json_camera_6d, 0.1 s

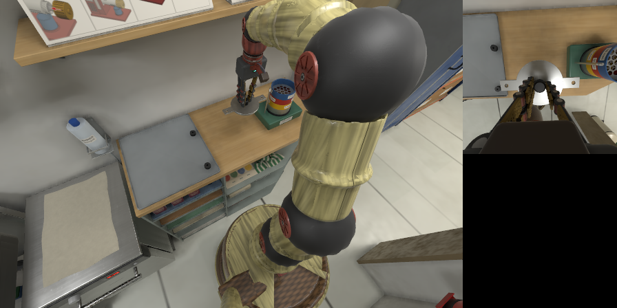R 58 -225 754, -5 46 88, 88 -40 26, 26. Base. Camera 775, 0 -53 -85
{"arm": {"position": [0.058, -0.225, 0.754], "rotation": [-0.476, -0.790, 0.387, 0.878, -0.401, 0.261], "gripper": 0.026}, "base": [0.000, 0.000, 0.000]}

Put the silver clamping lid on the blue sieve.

{"arm": {"position": [0.100, -0.263, 0.759], "rotation": [-0.476, -0.791, 0.385, 0.879, -0.406, 0.252], "gripper": 0.000}, "base": [0.000, 0.000, 0.000]}
